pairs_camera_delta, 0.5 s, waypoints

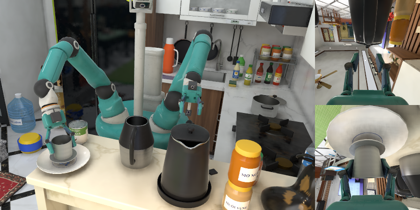R -345 156 946, 34 93 -11, 78 -22 58, 67. L 113 14 888, -14 50 -85, 99 11 -10, 46. Camera 1531, 5 -91 -41

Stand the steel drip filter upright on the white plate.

R: position x=-1 y=+14 z=+5 grip=-10 | L: position x=-1 y=+15 z=+6
